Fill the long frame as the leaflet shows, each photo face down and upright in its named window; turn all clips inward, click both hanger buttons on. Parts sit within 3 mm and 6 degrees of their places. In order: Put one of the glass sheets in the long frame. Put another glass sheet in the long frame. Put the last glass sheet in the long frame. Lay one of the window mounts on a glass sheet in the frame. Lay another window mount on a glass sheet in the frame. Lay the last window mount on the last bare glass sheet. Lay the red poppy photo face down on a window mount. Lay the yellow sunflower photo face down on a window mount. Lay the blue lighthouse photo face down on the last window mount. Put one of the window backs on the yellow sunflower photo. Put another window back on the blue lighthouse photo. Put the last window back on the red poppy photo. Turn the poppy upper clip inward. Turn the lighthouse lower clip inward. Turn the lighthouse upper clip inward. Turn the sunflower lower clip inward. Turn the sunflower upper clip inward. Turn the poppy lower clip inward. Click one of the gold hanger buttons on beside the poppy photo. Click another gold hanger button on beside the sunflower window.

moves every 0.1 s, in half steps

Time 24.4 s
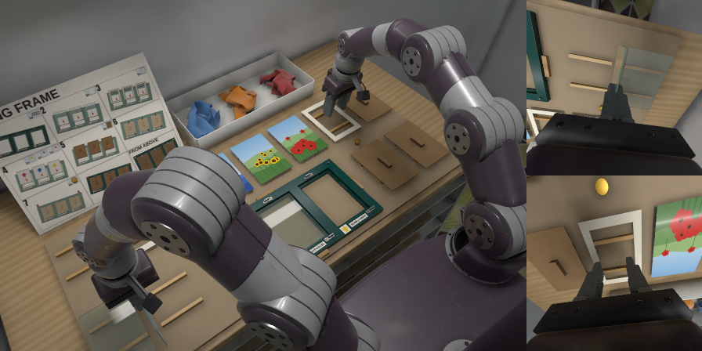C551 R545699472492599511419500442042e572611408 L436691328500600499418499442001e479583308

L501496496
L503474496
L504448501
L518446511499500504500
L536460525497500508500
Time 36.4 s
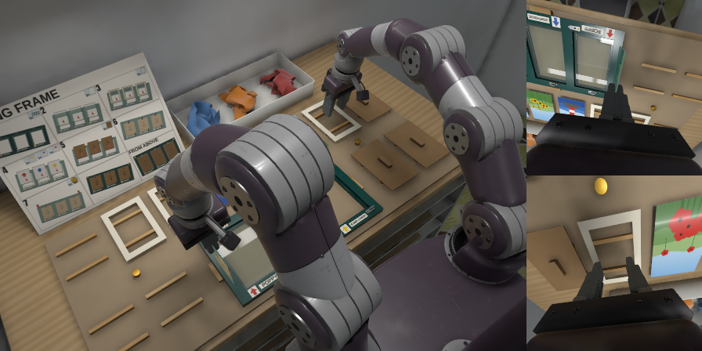C551 R544699472492599511419500442042e572610408 L472679354508599508419511443001e500574311

L591500561508500491500
L589500560507500493500
L589500562509500493500
L591500562510500492500
L591502561508500491500
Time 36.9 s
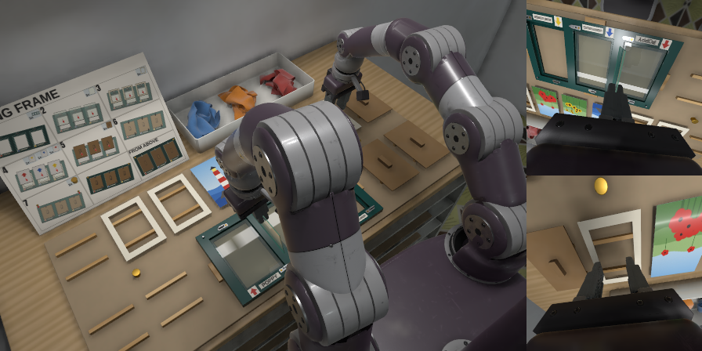C551 R544699472492599511419500442042e572610408 L497680371513598514420519443001e508575316

L591504561508502491500
L591504562510502492500
L589506560507500493500
L589506560507500493500
L591506562508500491500
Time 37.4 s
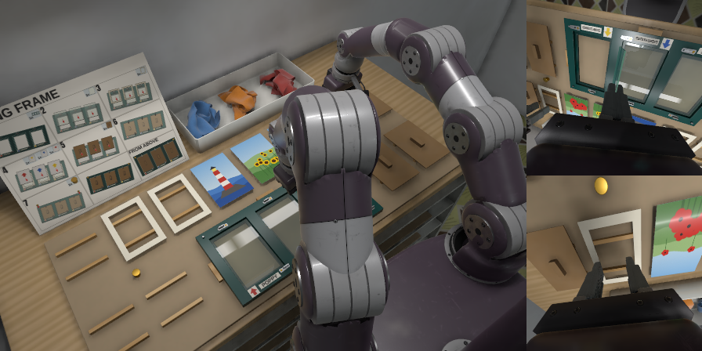C551 R545699472492599511419500442042e572610408 L521682389519596519421526445001e515578326

L589506562510500492500
L589506560510500492500
L576504552507502493500
L556502538505502495500
L535502522505500497500
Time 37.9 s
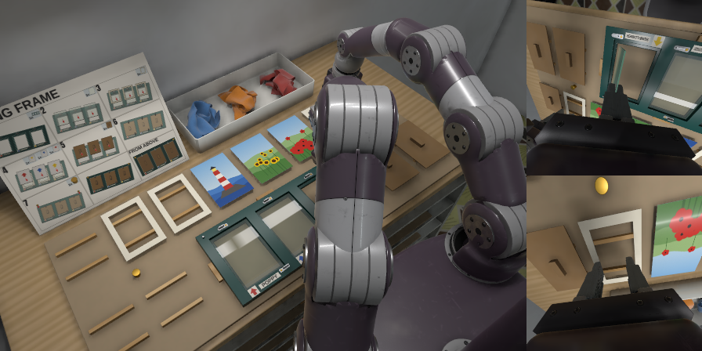C551 R545699472492599511419500442042e572610408 L541684402523594524422533447001e523584336

L513500508
hold
L500498498
L500498498500500498500
hold
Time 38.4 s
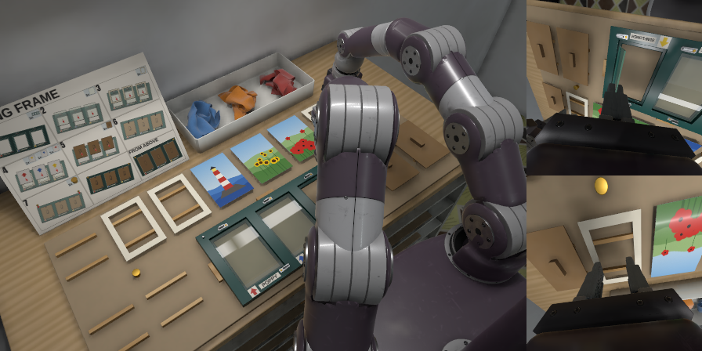C551 R545699472492599511419500442042e572610408 L542684403524594525422534447001e523584337

hold
L505508493
L508516491
L507516493
L507514495
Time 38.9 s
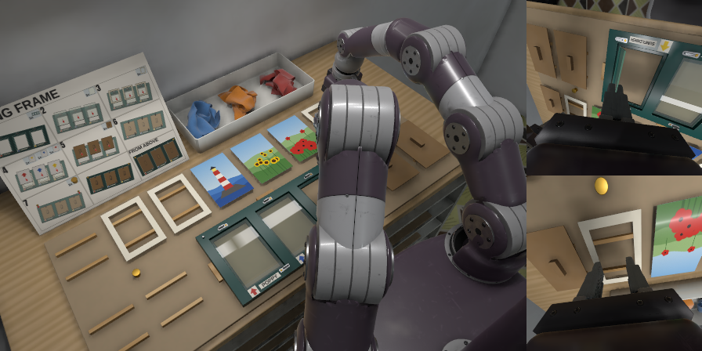C551 R545699472492599511419500442042e572610408 L544688402524594525422534447001e524585338

L507508493
L505502493500500498500
L503502496495500495500
L500504500489500492500
L502504502
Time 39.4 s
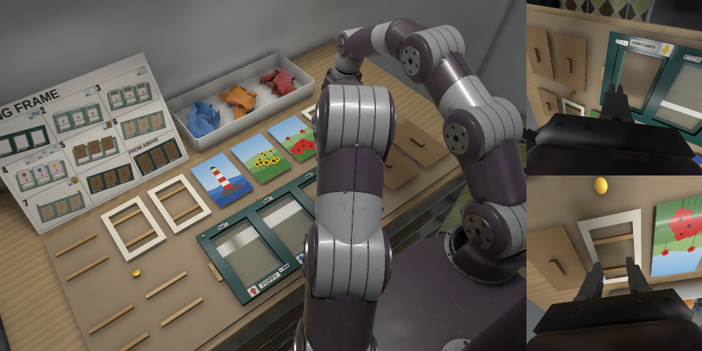C551 R544699472492599511419500442042e572610408 L544689403528594521424534446001e524587340

L504504503
L502502500
L500504498500500500514
L500502498500500500513
hold
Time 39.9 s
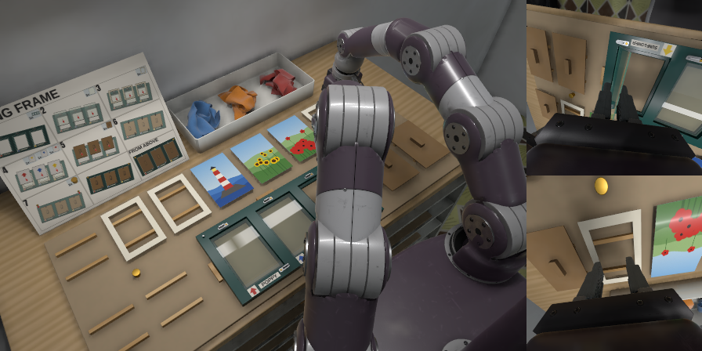C551 R545699472492599511419500442042e572610408 L545691403528594520423534446014e524588341

hold
L496500497500500500508
L482504487
L467508478500500500510
L464518473
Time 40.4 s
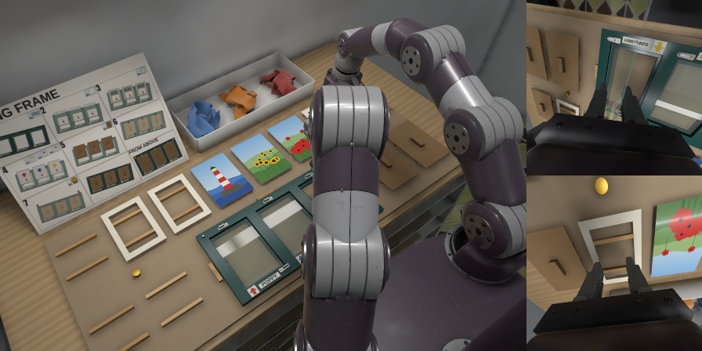C551 R545699472492599511419500442042e572610408 L540692400528594520423534446028e522588341

L464528471
L470536474
L477540480
L484536485
Re500504502 L490526490500500500505e493510519
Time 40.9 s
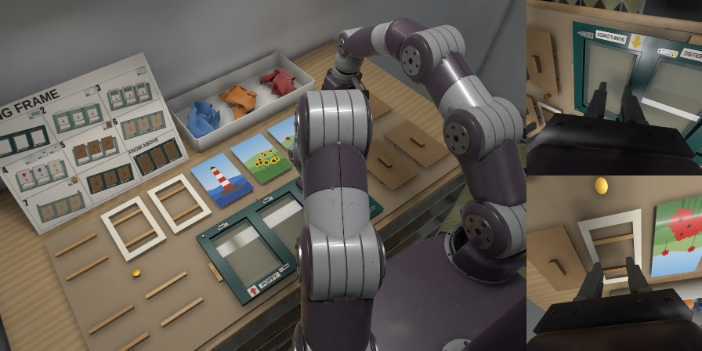C551 R545699472492599511419500442042e572610408 L534702396528594520423534446028e518591343

L491514492
L491504492502500500496
L492500490
L492496490500500500500
L493486493
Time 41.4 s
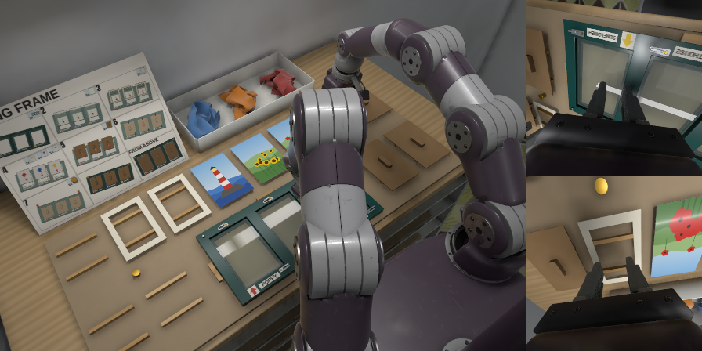C551 R545699472492599511419500442042e572611408 L532703394528594520423534446029e517591344

L493476493
L493464493
L495456495
L497470495
hold
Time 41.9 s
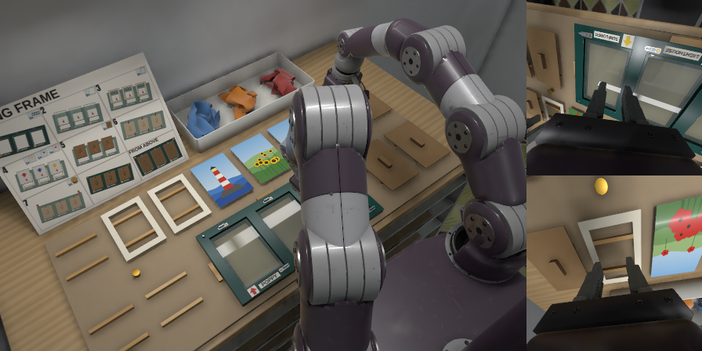C551 R545699472492599511419500442042e572611408 L530695393528594520423534446029e516586339

L500498500
hold
R498500498 L496498497500500500504
R494518497 L483498495500500502500
R490536496 L461498493499500504500
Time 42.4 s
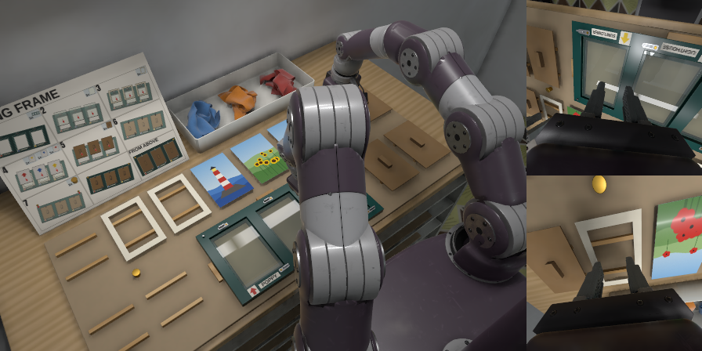C551 R544702472492599511419500442042e571612408 L528695393527594520423533446033e516586339

R492536497 L432500492499500506500
R496526497500500500505 L409500488499498508500
R500514498 L399500486498498510500
R501504496502500500516 L397502486498500510505
L397502486496500511500
